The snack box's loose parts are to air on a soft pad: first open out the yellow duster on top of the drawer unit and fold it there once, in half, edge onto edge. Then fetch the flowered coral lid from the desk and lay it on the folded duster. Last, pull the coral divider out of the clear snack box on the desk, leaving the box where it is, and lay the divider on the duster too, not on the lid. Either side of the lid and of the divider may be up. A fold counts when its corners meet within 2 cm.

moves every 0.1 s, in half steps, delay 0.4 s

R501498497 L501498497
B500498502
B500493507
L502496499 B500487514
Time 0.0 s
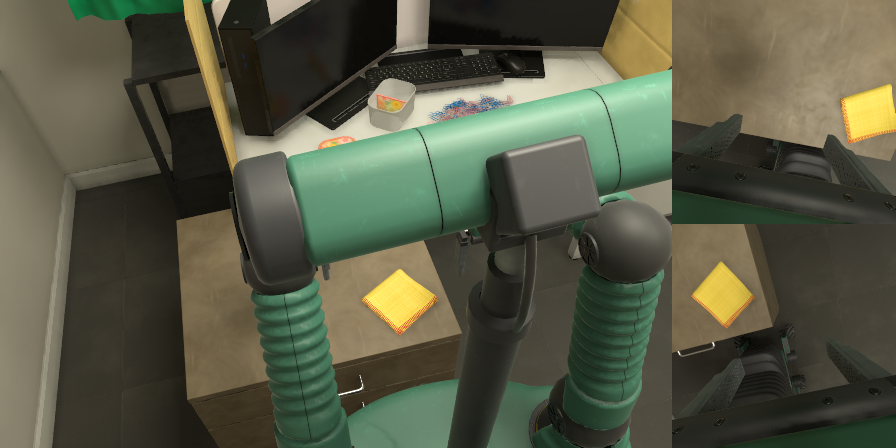C550 R555742419500600500598500520110e569639350 L458756424500600500598500520110e470649356

B500480520
B500474527
B501468534
B501462540
R503498501 B501456545
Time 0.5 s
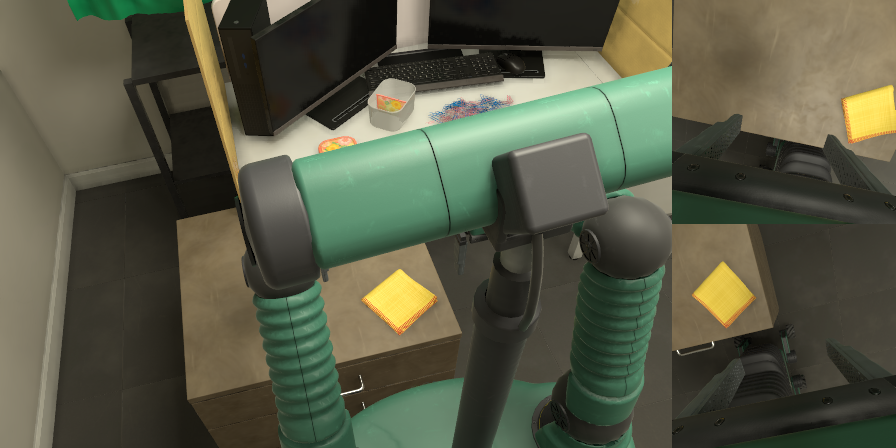C550 R555742421501600500597499524110e573639353 L458757422500600500597500524110e473649355

B501451551
B502447556
B503442560
B503439564
B503436567
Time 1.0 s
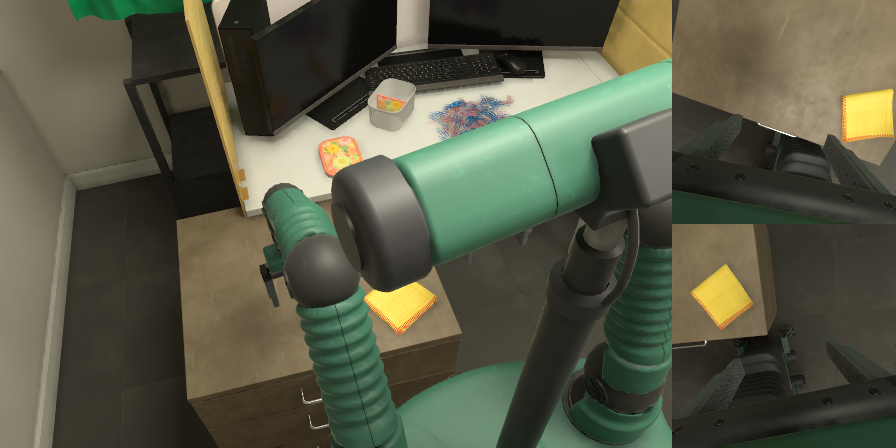C550 R558742430501600500592499539110e587639365 L463757415500600500592500539110e488649352

B503433569
B503431572
B504430574
B504429574
B504428574
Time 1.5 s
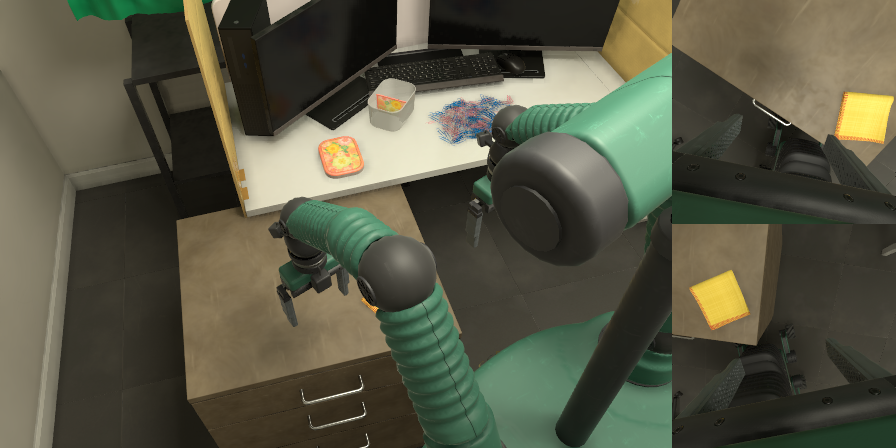C550 R560742444501600500579499561110e604639389 L471756406500600500579500561110e512649351

B504429574
B504430573
B503432571
B503435568
B503438565
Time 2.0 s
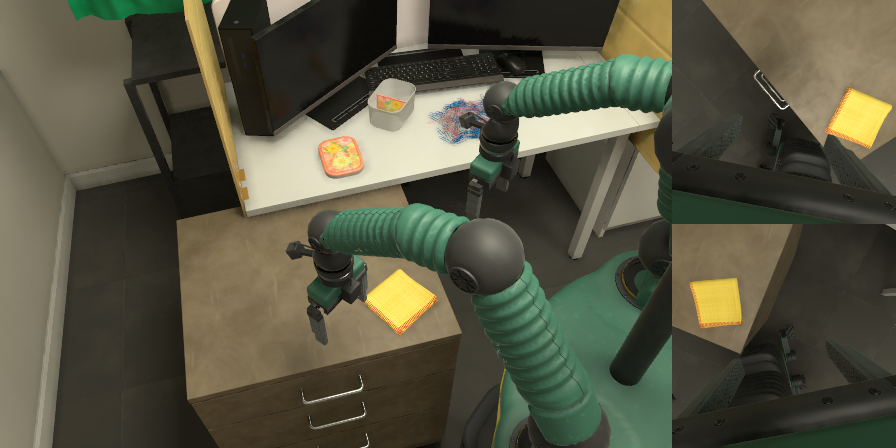C550 R558742461501600500559500581110e615639420 L484756399500600500559500581110e538649357

B503441562
B502444558
B502449553
B502454548
B501459542
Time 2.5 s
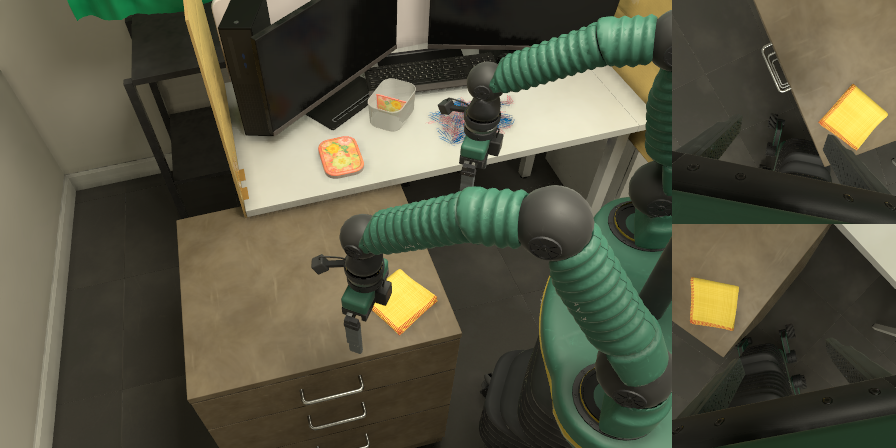C550 R552742475501600500536500593110e618639450 L496756396500600500536500593110e559649369

B501465537
B501471531
B500477524
B500484517
B500491510
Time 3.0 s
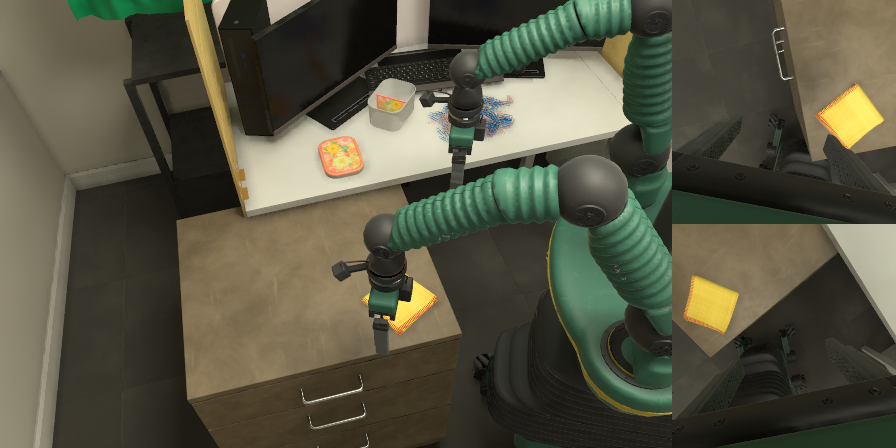C550 R546742484501600500519500598110e615639470 L505756396500600500519500598110e571649381

B500495504
B501493504
B504484510
B506472518
B509461525
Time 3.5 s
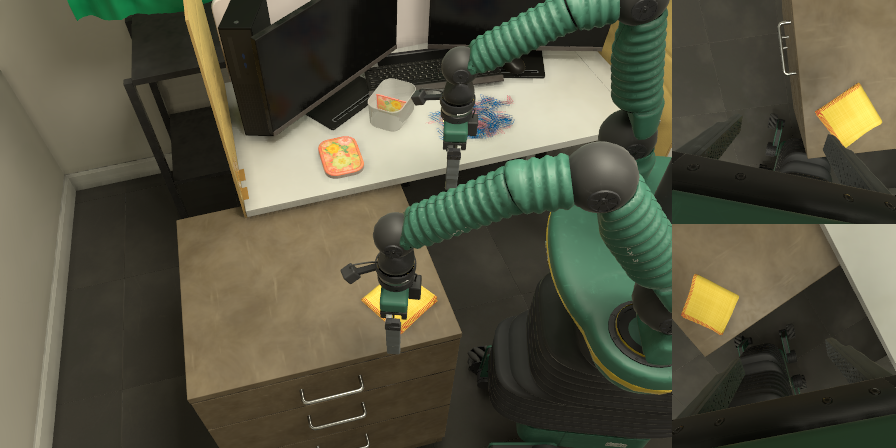C550 R544742486501600500513500599110e613639477 L507756396500600500513500599110e575649385

B511452530
B513446534
B514442538
B515439540
B516438540
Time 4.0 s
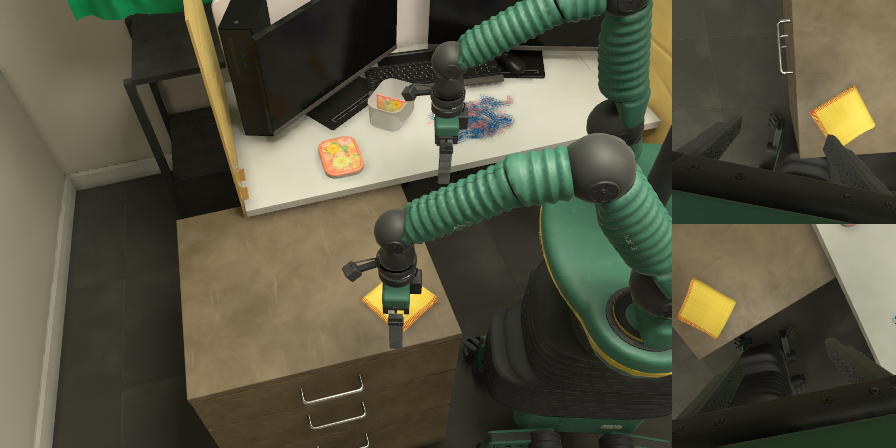C550 R537742495500600501505499600110e607639493 L508757403500600500506500600110e576649398

B516440539
B514444537
B512449533
B510456528
B508466522
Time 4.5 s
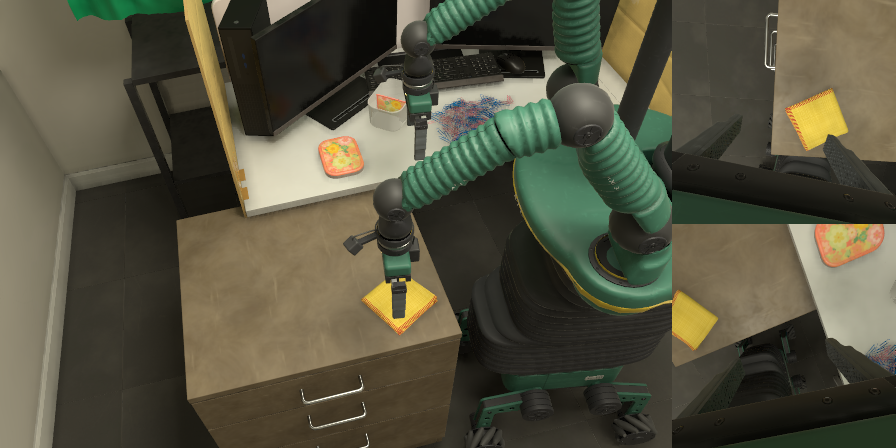C550 R523742514500600500490500600110e592639521 L507756419500600500491500600110e576649423

B506476515
B503487508
hold
hold
hold
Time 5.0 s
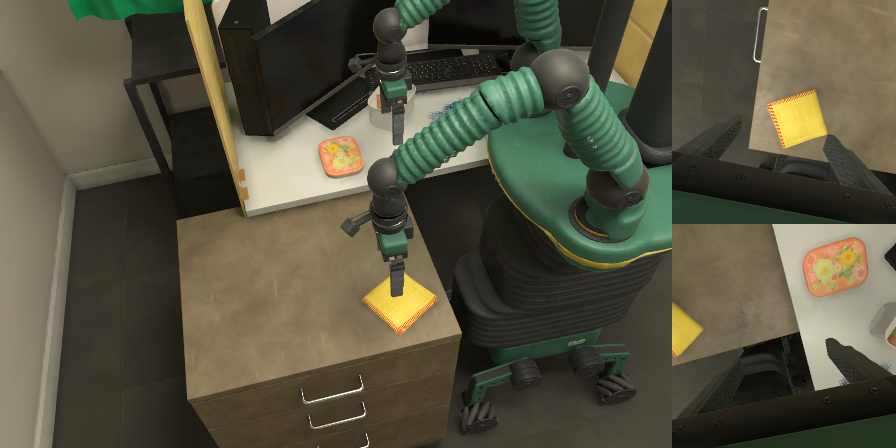C550 R511742525501600500481500598110e580639538 L505756429500600499481501598110e573649439

hold
hold
hold
hold
hold
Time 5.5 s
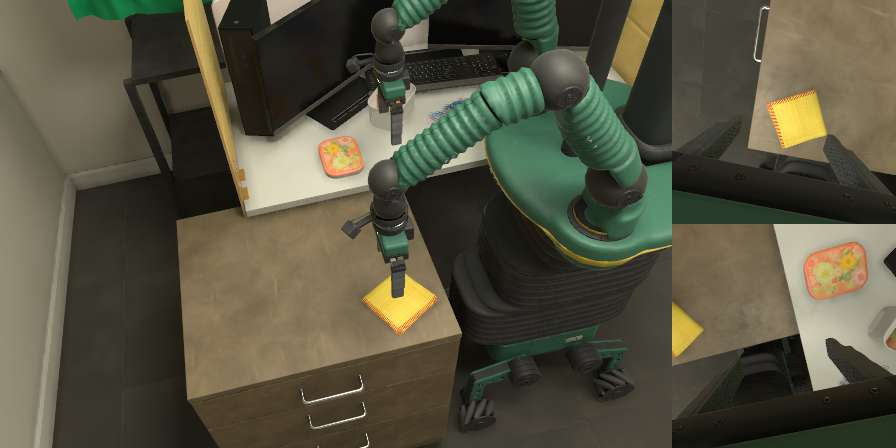C550 R511742524500600501480500598110e580639539 L506757428500600500480500598110e573649439

hold
R502502499 L502502499
R503516501e497518499 L501516502e497520499
R503532501e497536499 L501532502e498536501
R501542502e497544499 L503542501e498546501
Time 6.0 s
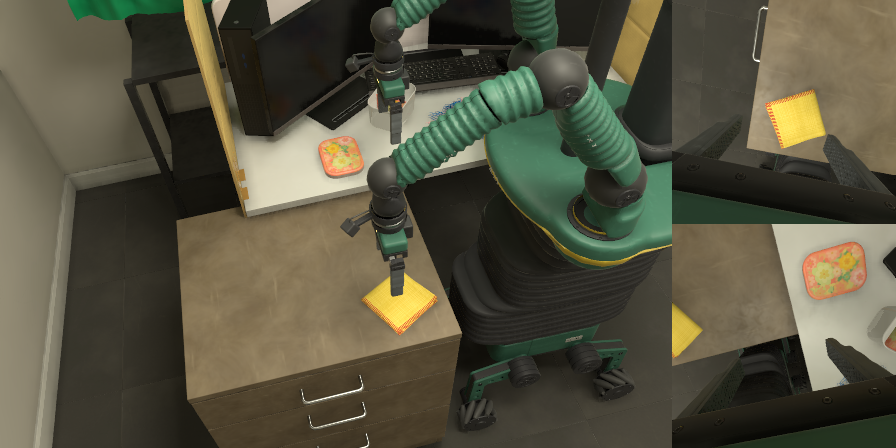C550 R511742525500600500480500598110e580639539 L506756428500600500480500598110e573649440

R500542500e496544498 L502542499e497544499
R502538499e497542499 L502536499e499542498
R502522499e501532502 L500522500e502532499
hold
hold
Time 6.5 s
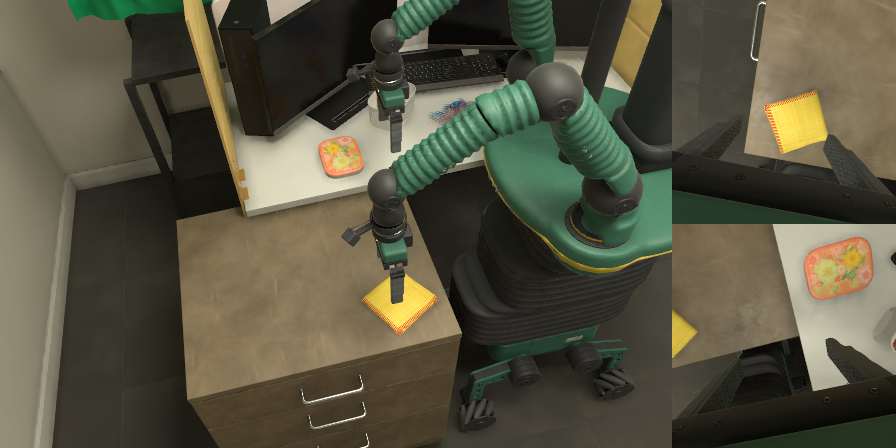C550 R511751525501600500480500598110e579647539 L506766428500600500480500598110e573658440

hold
hold
L503498501
R503504483500502500493 L507498493499504503493
R501518448500504500500 L515498475501512509500
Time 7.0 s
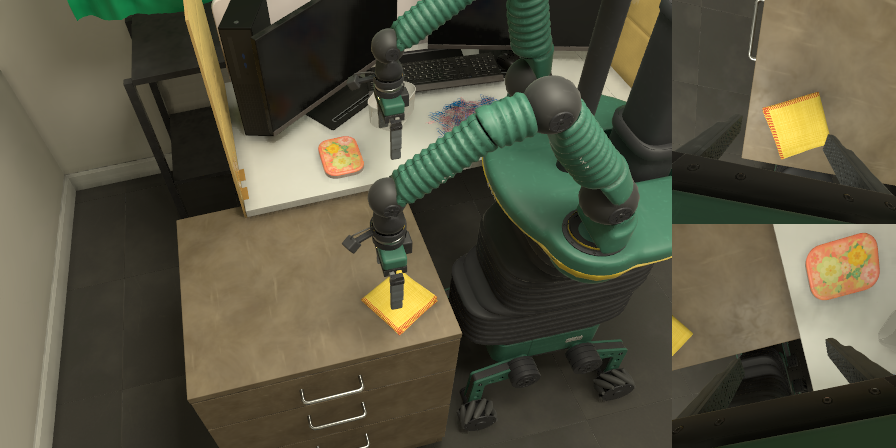C550 R511754525500600500480500598110e580651539 L506769428500600500480500598110e573662440

R500530412500506500490 L521498456504518517482
R500534388500506500500 L527496445505524521500
R499536376498508501490 L531496440505526521490
R495542377498508501500 L532498437505526521500
R494546380498508501491 L531498440503528522491
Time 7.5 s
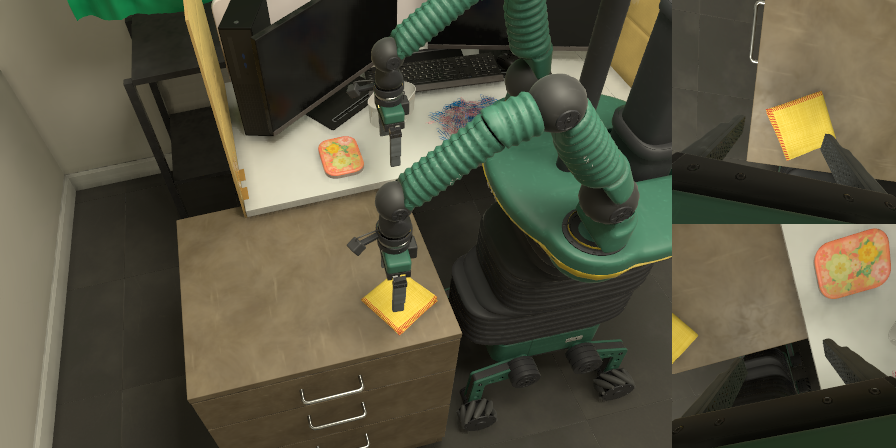C550 R511758515501600501483500599092e576652536 L508769424494600501488498599092e578659437

R497544376498508501500 L532496441503528522500
R498542375498508501490 L533494443503528522490
R497542376498508501500 L532494444505528521500
R494544380497508502491e457560435 L531494447505528521490
R496542381498508504500e452566445 L533496446504528524500
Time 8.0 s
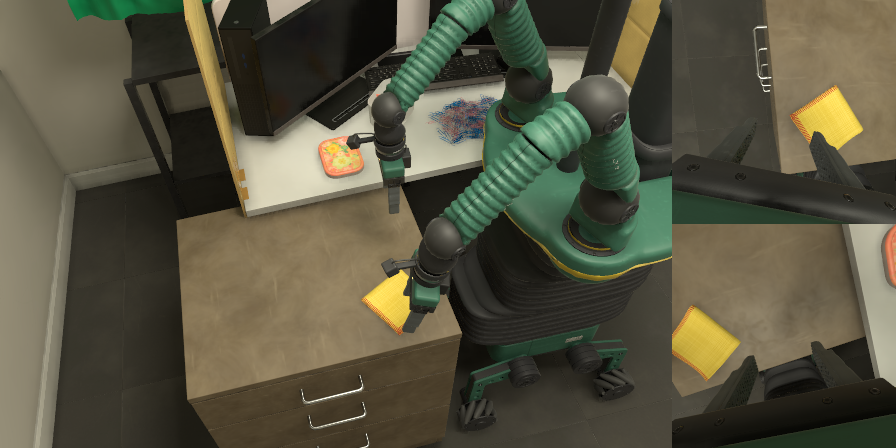C550 R510770482501600501490499600073e563660521 L516769407475596509514494599073e589656429

R495540384497508502490e447576452 L534496447504528524490
R492538384497508502500e447588452 L534494447503526522500
R492530408498508501500e455582463 L528494456503522518500
R494514453e468552488 L514496478
Re475522513
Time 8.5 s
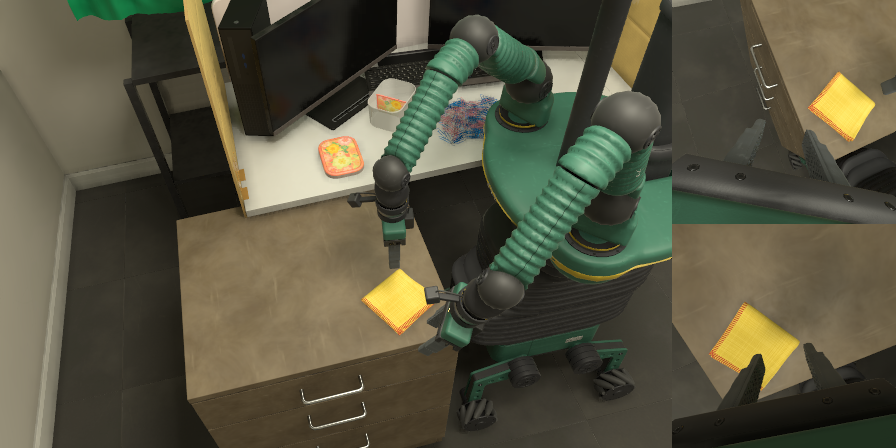C550 R509782449501600501498499600043e551677504 L525768392459589522540496592042e597657418

Re476512522
R500498493497500502492e480520509 L504494499499504503492
R498508455498502501500 L512496482501510509500
R497514432500504500500 L518496470504514512500
R499510452 L514498478
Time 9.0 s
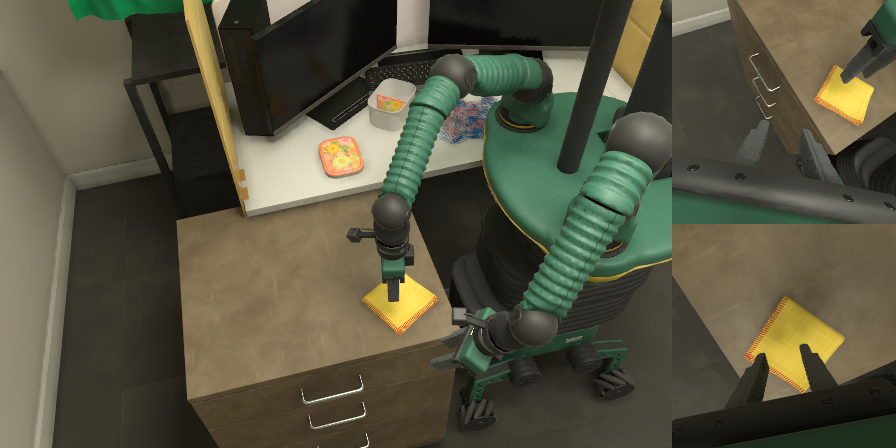C550 R508786437501600501501499600044e542690501 L528768386455585527549498587042e599659413

R500502486498502501500 L505498494
hold
hold
hold
hold
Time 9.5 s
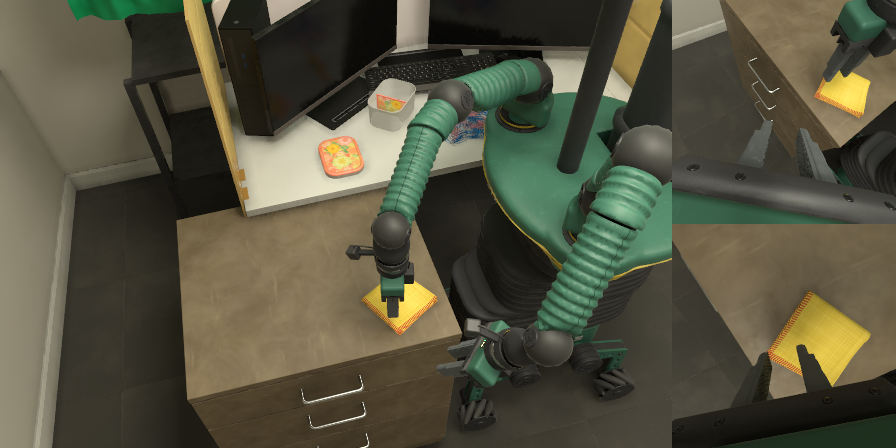C550 R507789426501600501504499600036e542700494 L531768381452582532555500583034e600661408

hold
hold
hold
R502496503 L502494503
R503494505 L502492506
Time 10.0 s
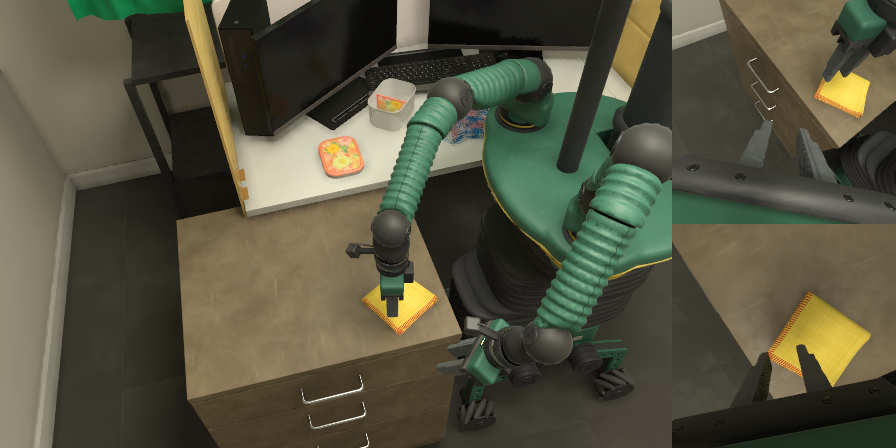C550 R507789427501600500504500600036e542700494 L531768382452582531555500584034e600661408

hold
hold
hold
R508530509
R516564513500502500500
R514570513
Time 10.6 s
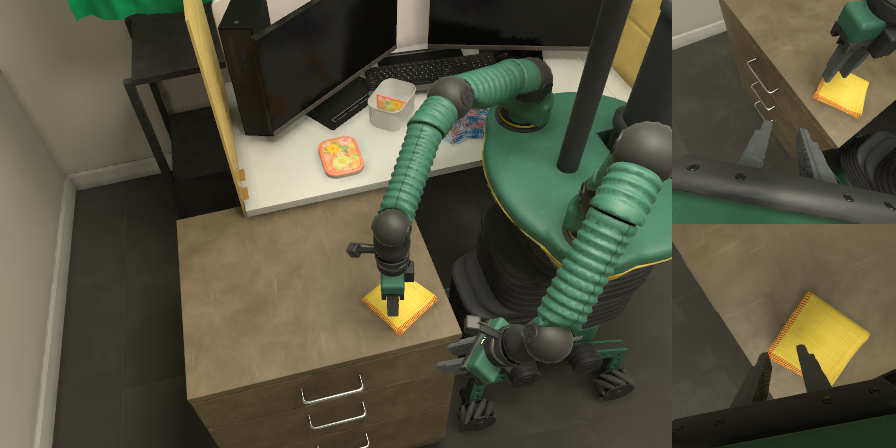C550 R508788427501600500504500600036e542699495 L531767382452582531555500584034e601661409

R506556508
R502532503
hold
hold
hold
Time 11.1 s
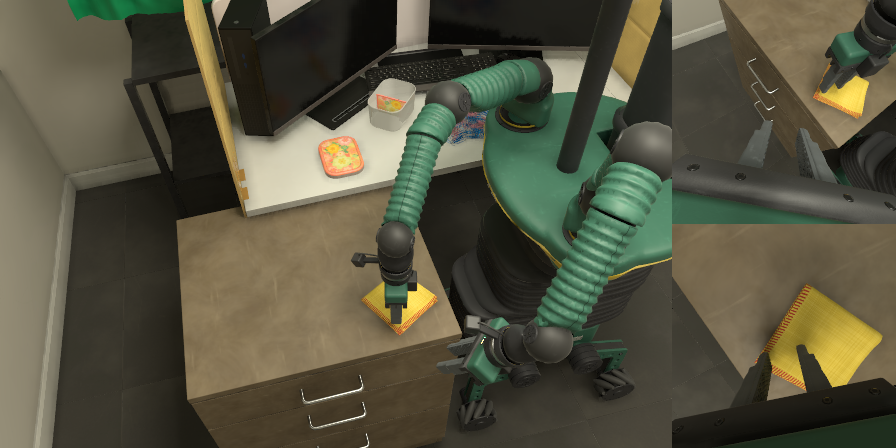C550 R509802429501600500505500600036e540703494 L531767382452582531555500584034e601661408

R503500501 L501498502
hold
R503500501
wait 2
R503500501500500500495
hold
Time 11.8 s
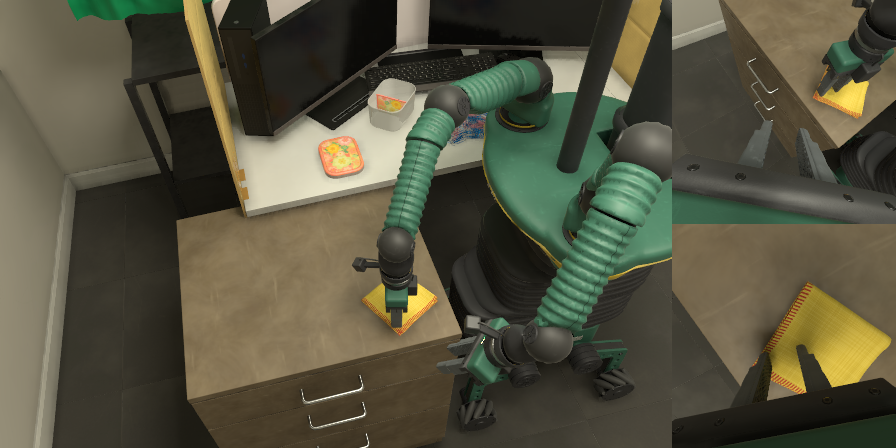C550 R510804429500600500505500600035e540704494 L531767382452582531555500584034e601661408

hold
hold
L501496502
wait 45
R502500503500500500494
hold
hold
R501500502502500499497
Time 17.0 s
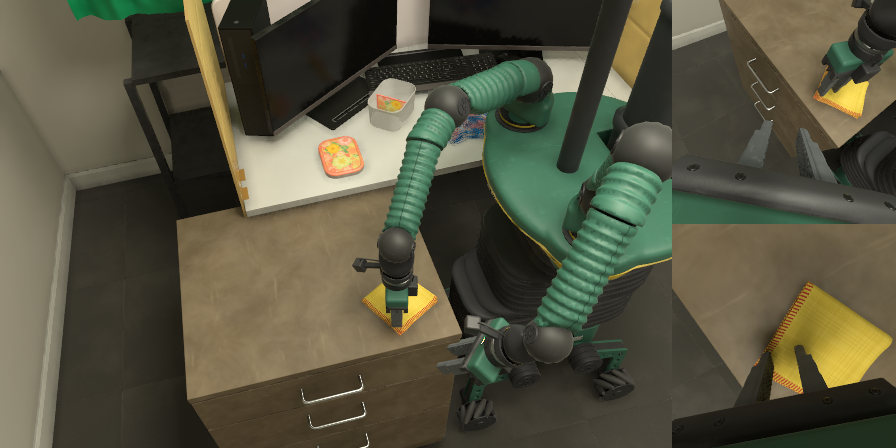C550 R510804428500600500505500600030e540704494 L531767382452582531555500584034e601661408

hold
hold
hold
R502502503500500500497
hold
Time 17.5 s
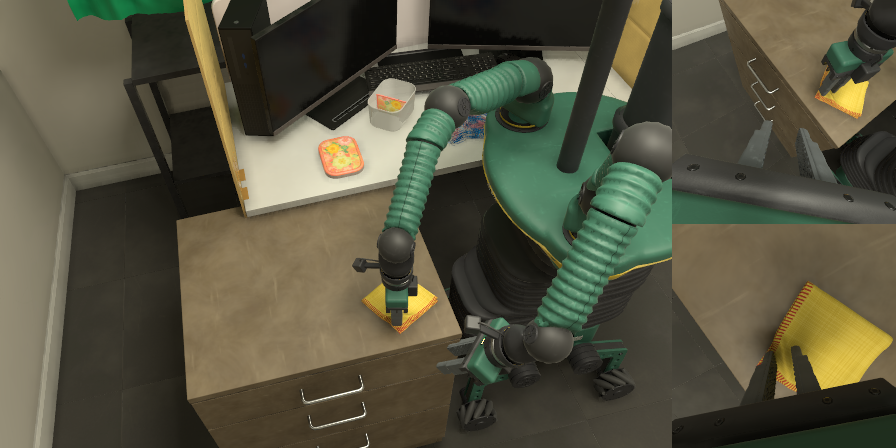C550 R510804428501600500505500600022e540704493 L531767382452582531555500584034e601661408

R503502505501500502497
hold
hold
R502502503
R502502503500500500496
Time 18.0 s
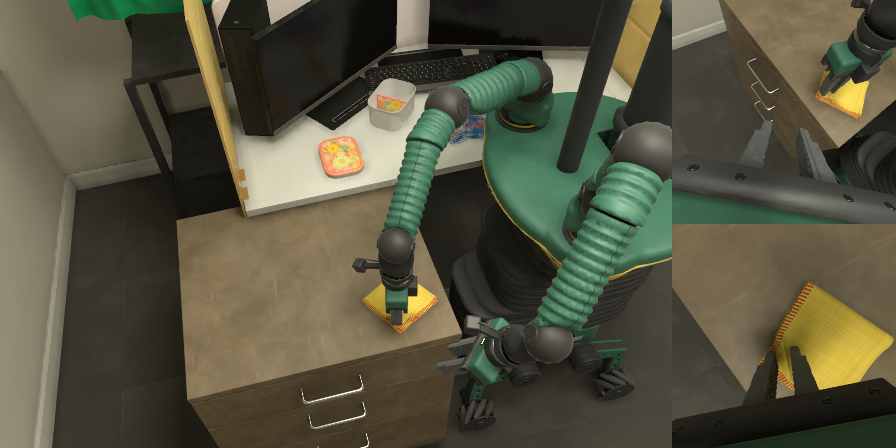C550 R510804428500600500505500600016e540704493 L531767382452582531555500584034e601661408

hold
R501502504502500499497
hold
R502502503500500500497
hold
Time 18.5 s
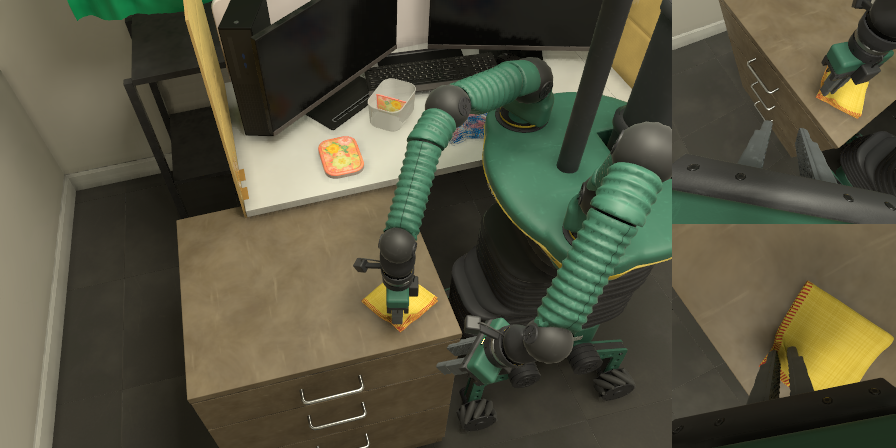C550 R510804428500600500505500600013e541703494 L531767382452582531555500584034e601661408

R502502503502500499503
hold
R502502503500500500495
hold
hold
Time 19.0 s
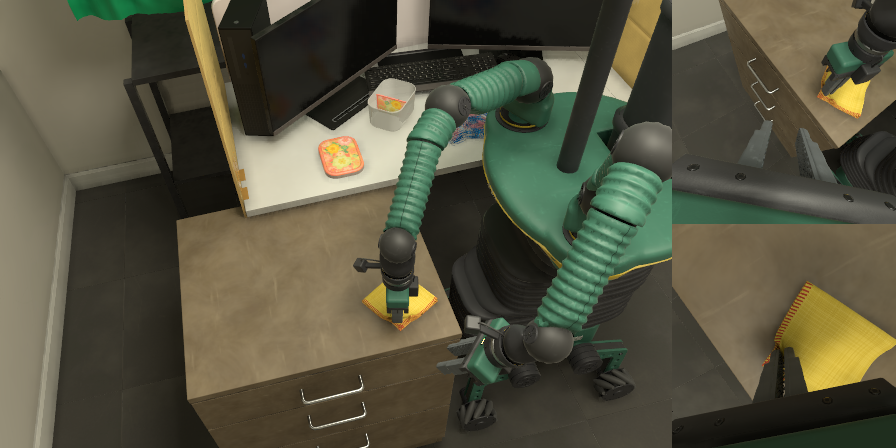C550 R510804428500600500505500600006e541704493 L531767382452582531555500584034e601661408

hold
R502492506
R501472512
R500456514
R504450517
R503460515e496482512
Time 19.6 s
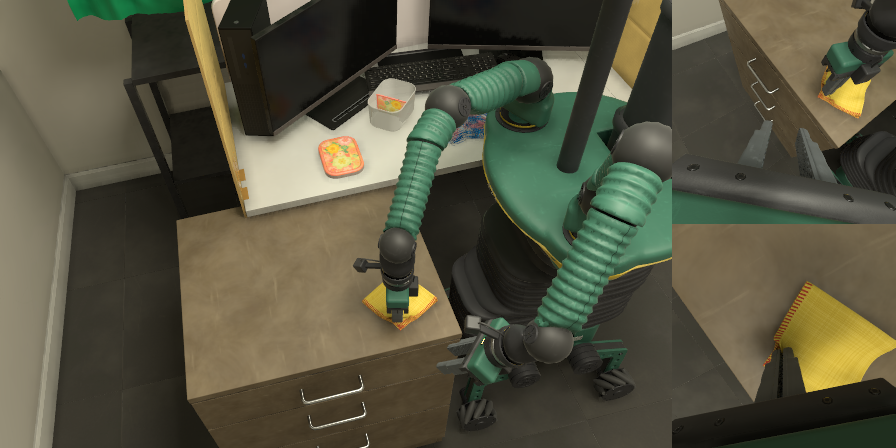C550 R510804428500600500505500600002e541703494 L531767382452582531555500584034e601661408

hold
hold
hold
hold
R506464515 L477498523501504502500
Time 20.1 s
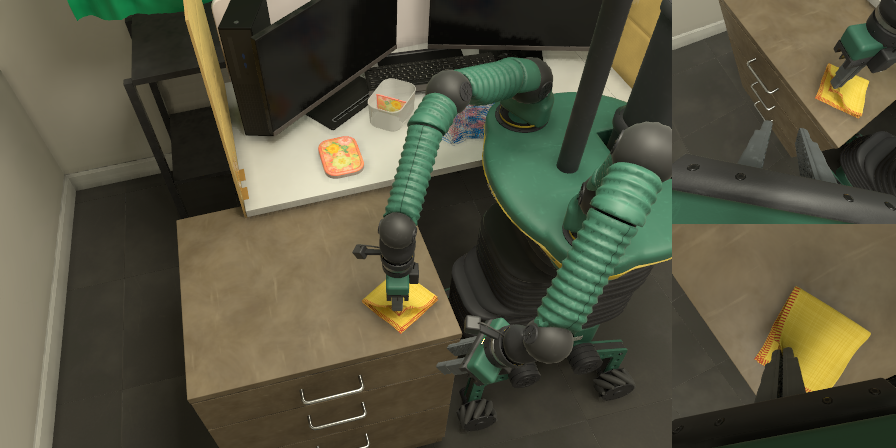C550 R510794431500600500505500600002e540697498 L531767382452582531555500584034e601661408

R508432529 L450500544503506505500
R505416538 L436504559503506505500
R500414542 L431506562503506505500
R497412541502504499500 L428504562505506507500
R494412541502510499500 L429502559505506507500
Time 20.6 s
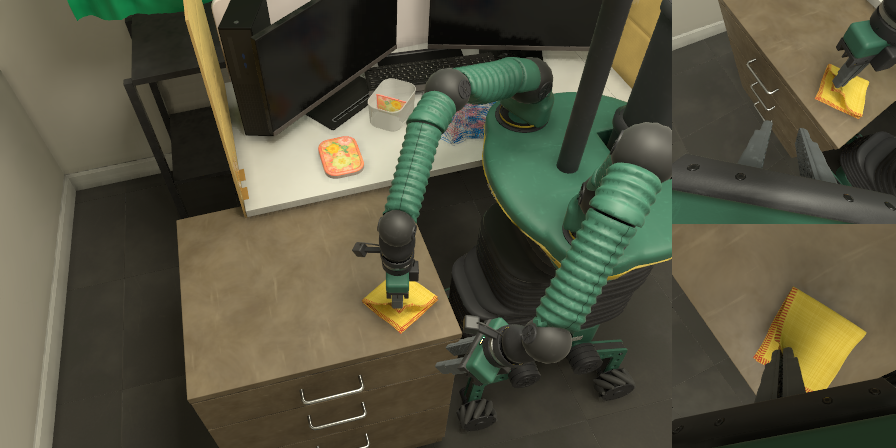C550 R511790433500600500505500600002e541691501 L527767385452581533557500582034e599661408

R490412546502518499500 L429500559505506507500
R486414551502526499500e512464538 L429498559505506507500
R479414554502528499500 L427502560506506508500
R473414553502526499500 L428506562506506508500
R472416554502526499500 L430504563507508510500
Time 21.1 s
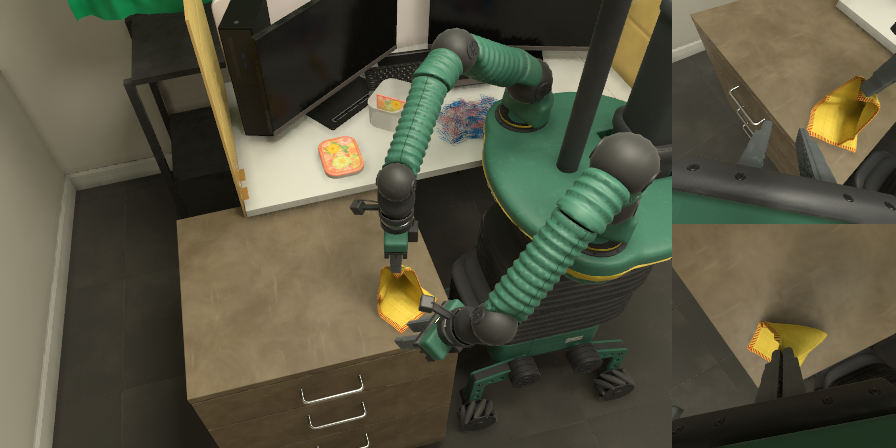C550 R510768443500600500510500600002e546676511 L508769400451577539561499579034e590665406

R473422555500526500500 L431502565507510510500
R468430559500526500500 L437502570506508508500
R461438566500528500500 L446502576503506508500
R456446574502528499500 L459506582503504508500
R455452575500526500500 L469510582505504507500e471520508
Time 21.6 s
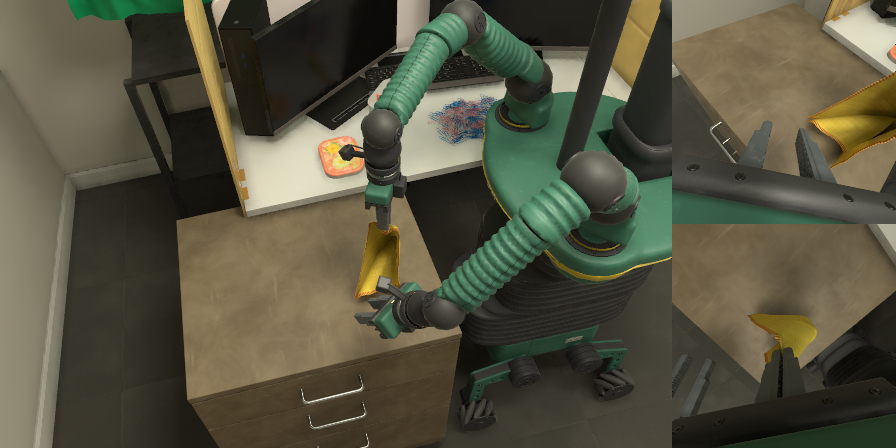C550 R503746456500600500534500594002e550668520 L489771417449571548567499574034e579673404

R457462568500526500500 L478510576505506507500e473520507
R465468558500522500500 L486510568505506507500
R481480535502514499500 L494504541
L500500514
hold
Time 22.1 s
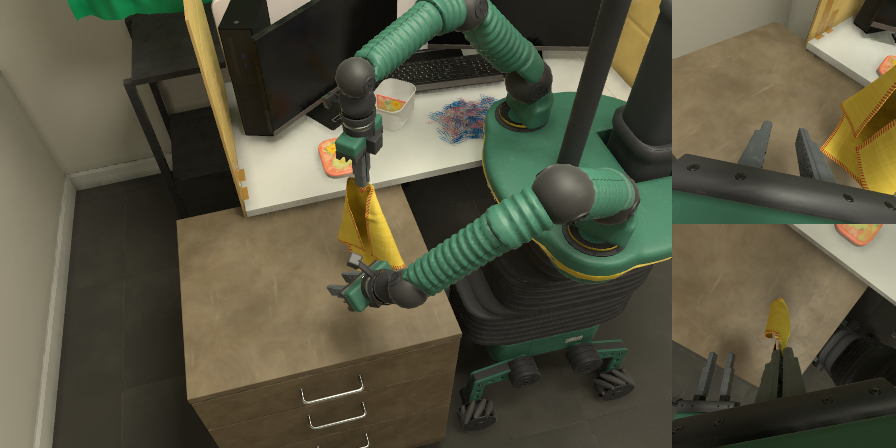C550 R492731474500600499556500583002e550666527 L476774437448566554571499570034e571678405

hold
hold
R502498503
hold
hold
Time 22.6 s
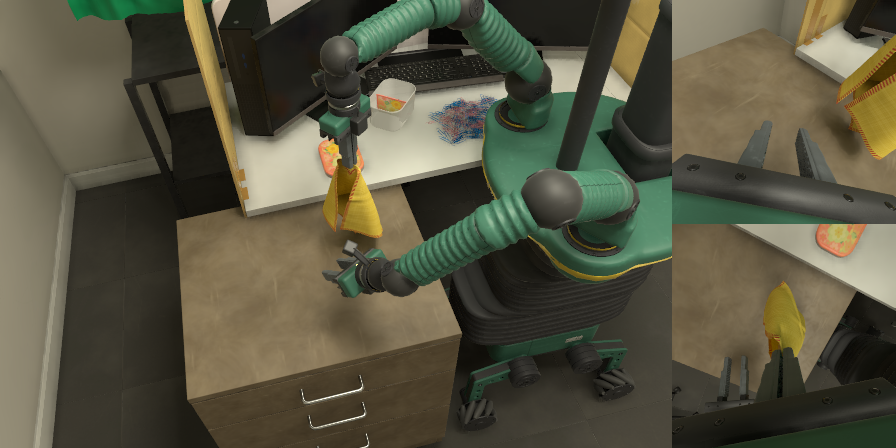C550 R488728480501600500563499578002e549667528 L475775444448564556573500569034e570680405

hold
hold
hold
hold
hold
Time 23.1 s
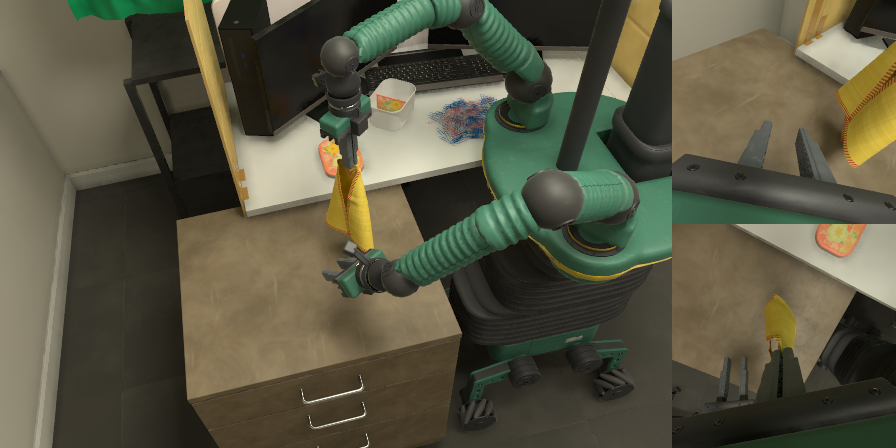C550 R488728480501600500563499578002e549667528 L475775444448564556573500569034e570680405

hold
hold
hold
hold
hold
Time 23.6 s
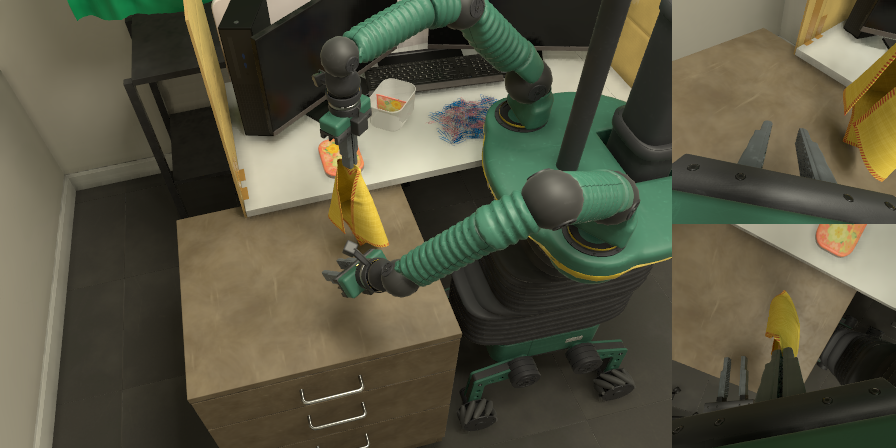C550 R488728480501600500563499578002e549667528 L475775444448564556573500569034e570680405

hold
hold
hold
hold
hold
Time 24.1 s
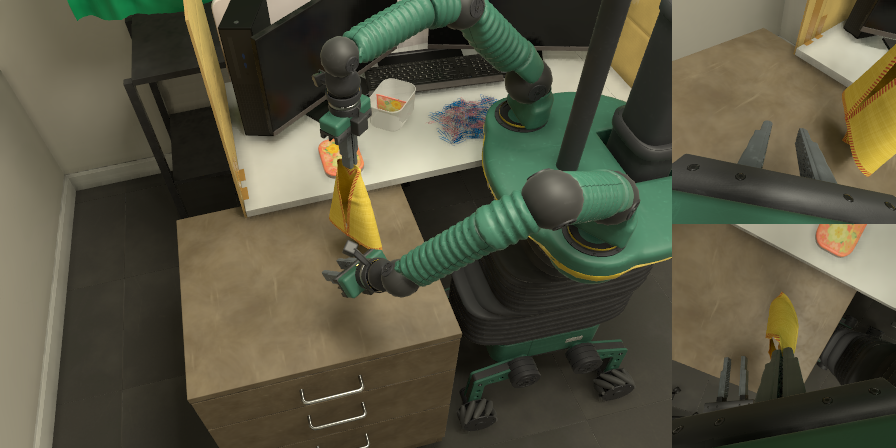C550 R488728480501600500563499578002e549667528 L475775444448564556573500569034e570680405

hold
hold
hold
hold
hold
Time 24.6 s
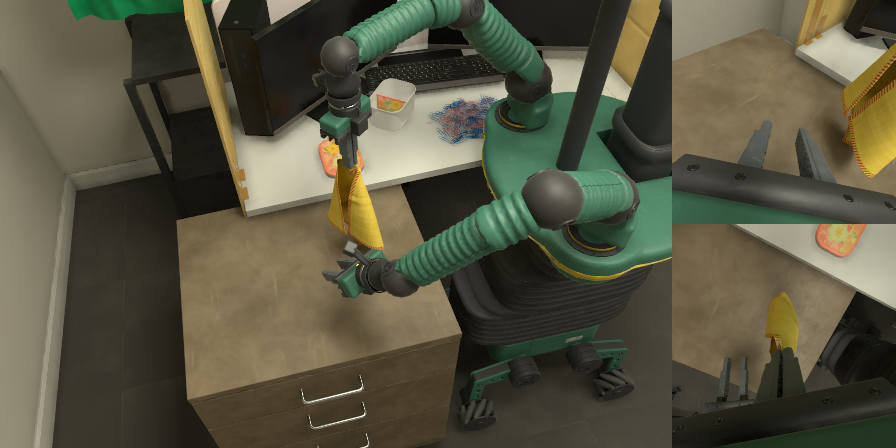C550 R488728480501600500563499578002e549667528 L475775444448564556573500569034e570680405

hold
hold
hold
hold
hold
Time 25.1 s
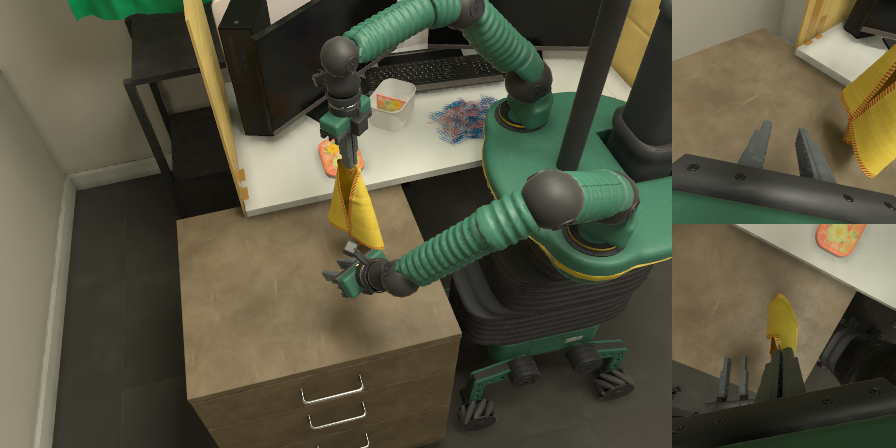C550 R488728480501600500563499578002e549667528 L475775444448564556573500569034e570680405

hold
hold
hold
hold
hold
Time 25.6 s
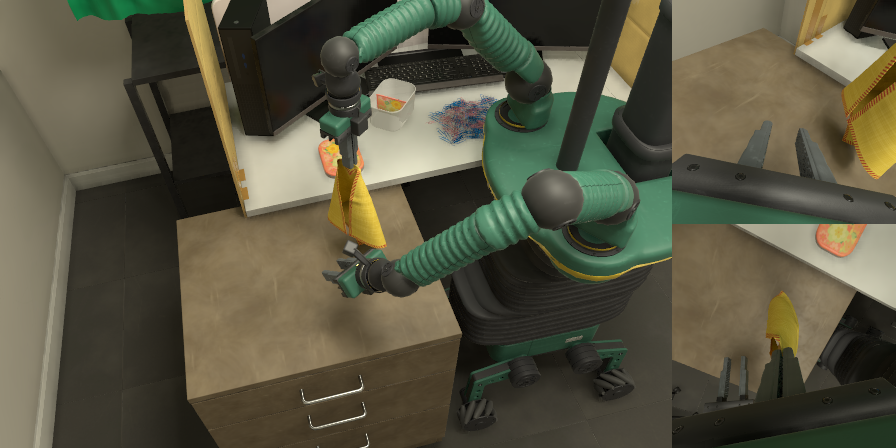C550 R488728480501600500563499578002e549667528 L475775444448564556573500569034e570680405

hold
hold
hold
hold
hold
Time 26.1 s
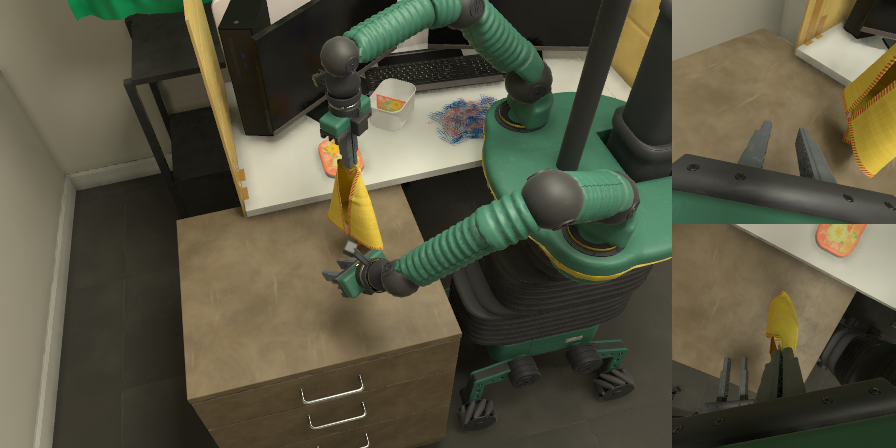C550 R488728480501600500563499578002e549667528 L475775444448564556573500569034e570680405

hold
hold
hold
hold
hold
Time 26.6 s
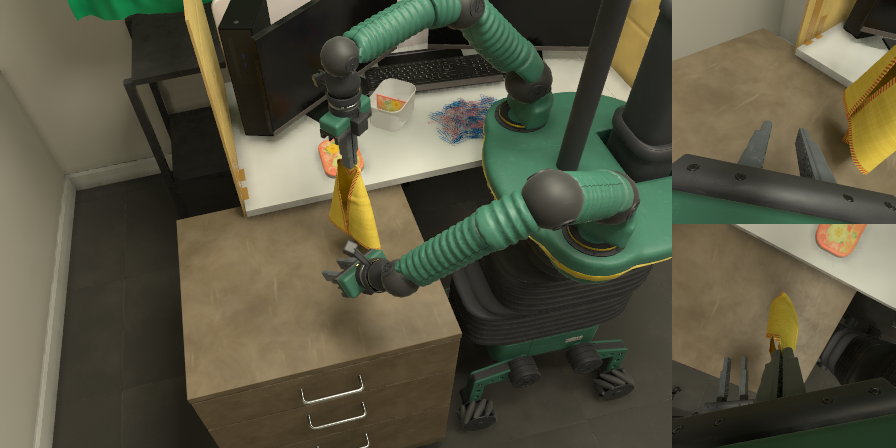C550 R488728480501600500563499578002e549667528 L475775444448564556573500569034e570680405

hold
hold
hold
hold
hold
hold
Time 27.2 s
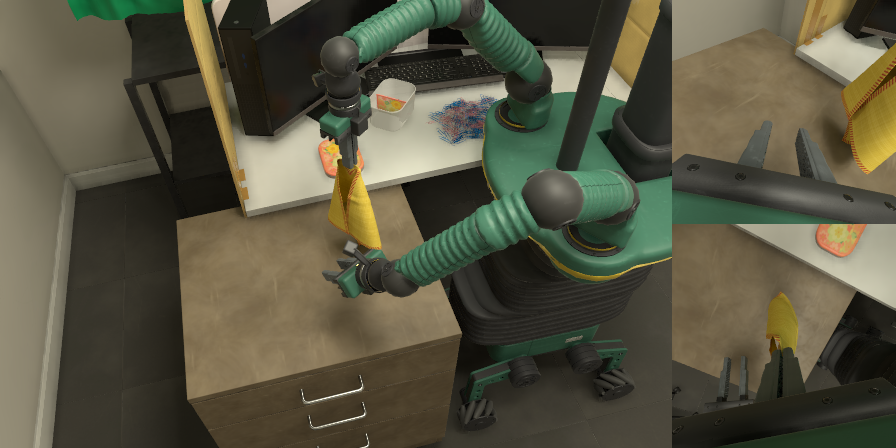C550 R488728480501600500563499578002e549667528 L475775444448564556573500569034e570680405

hold
hold
hold
hold
hold
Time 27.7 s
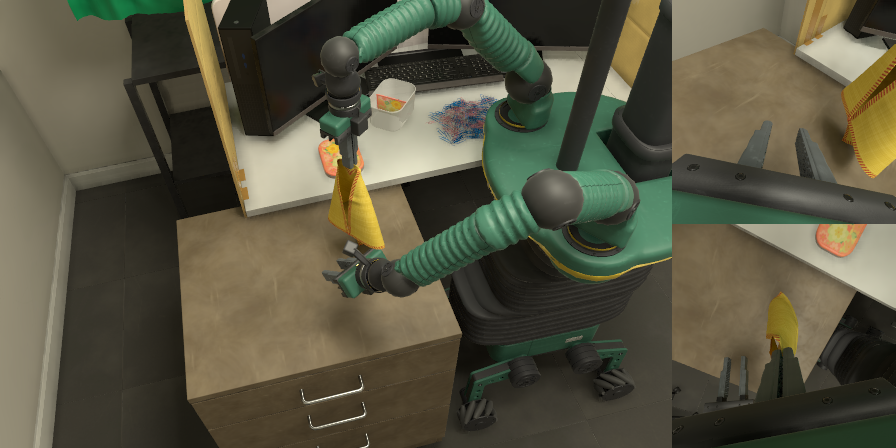C550 R488728480501600500563499578002e549667528 L475775444448564556573500569034e570680405

hold
L510490525502508503504
L517484549507516507500
L521484558510520508500
L525484558510520508500
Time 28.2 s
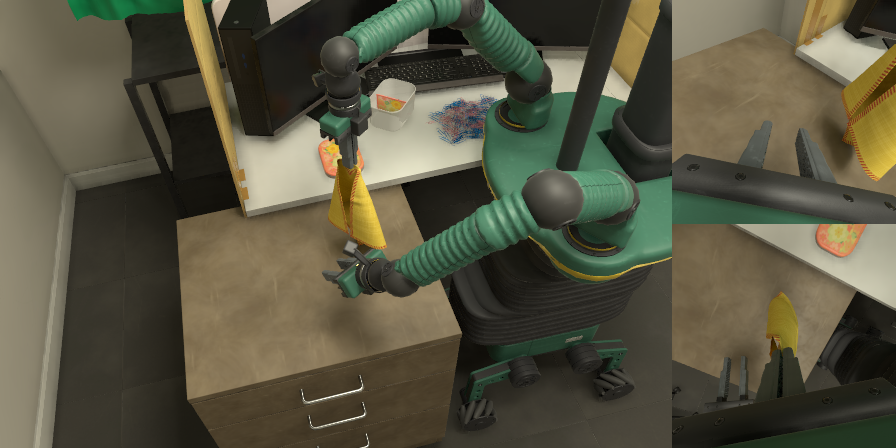C550 R488728480501600500563499578002e549667528 L475775444448564556573500569034e570680405

L529488556506514505500
L529490553505508504500
L529492548501504502503
L527494539
L518496522500500500495
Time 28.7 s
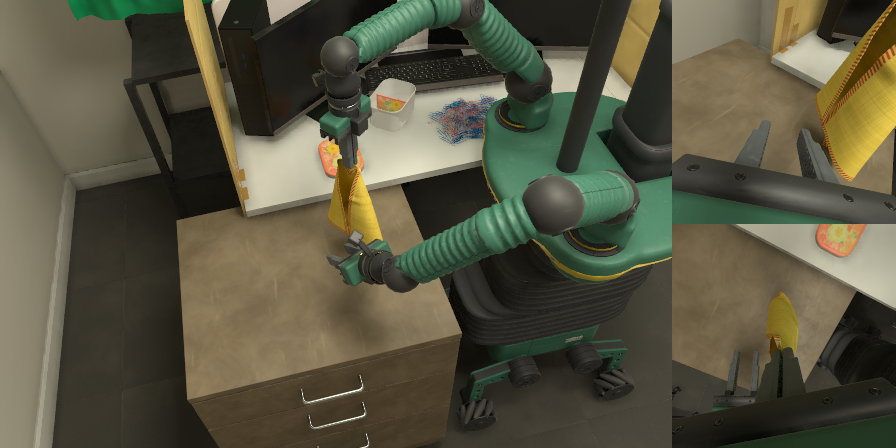C550 R488728480501600500563499578002e549667528 L479772457453557567582500557038e570681402

hold
hold
hold
hold
L502496503
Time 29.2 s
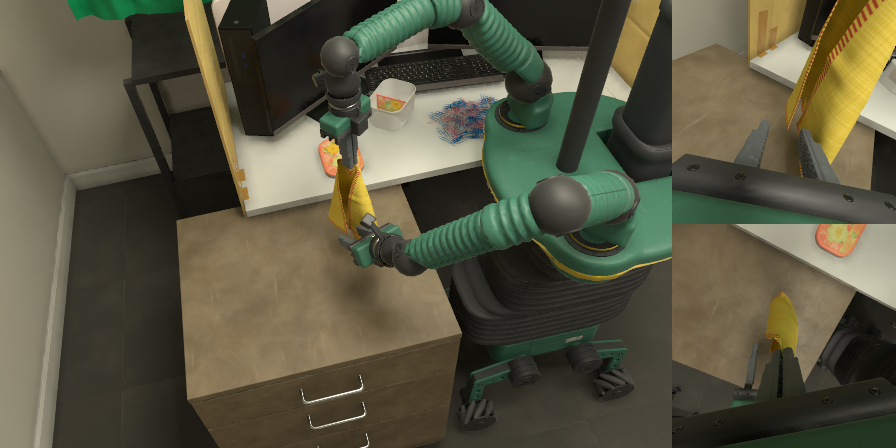C550 R488728480501600500563499578002e549667528 L485772466454556569583500556036e572680402

hold
hold
hold
hold
hold
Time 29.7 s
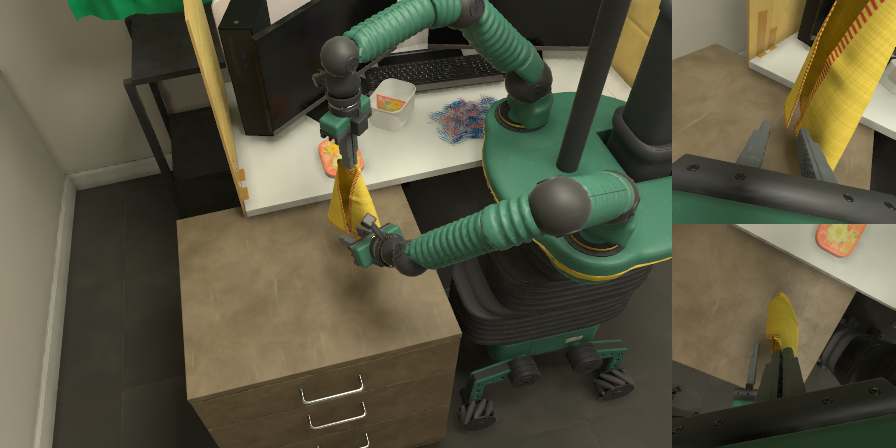C550 R488728480501600500563499578002e549667528 L485771466454556569583500556036e572680402

hold
hold
hold
hold
hold
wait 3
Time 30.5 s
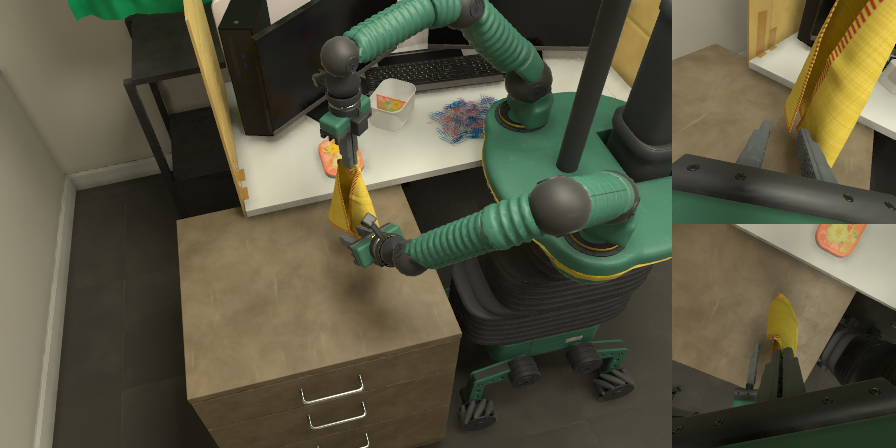C550 R488728480501600500563499578002e549667528 L485771466454556569583500556036e572680402

hold
hold
hold
hold
L495502513
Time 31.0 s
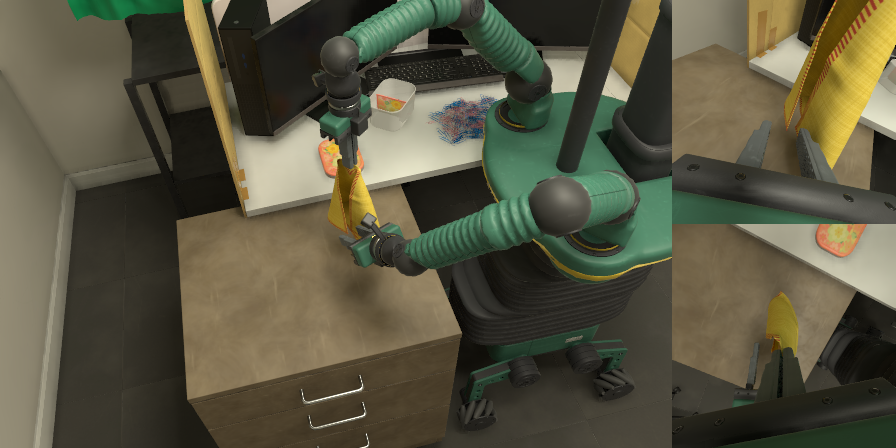C550 R488728480501600500563499578002e549667528 L485771466454556569583500556036e572680402

L488506525
L485508527
L483508524
L483508521
L484510519500500500488
L492506513
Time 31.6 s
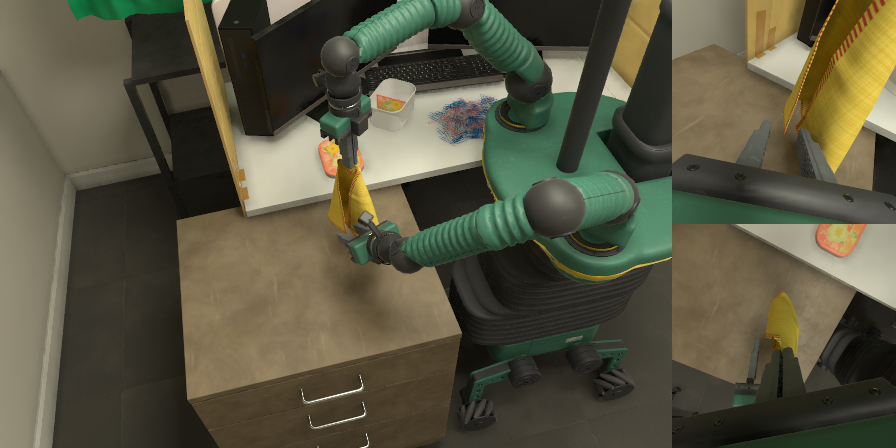C550 R488728480501600500563499578002e549667528 L483773470454556569583500555036e569683402

L498500508500500500484
hold
L505496507500500500488
L503498508
L503498508
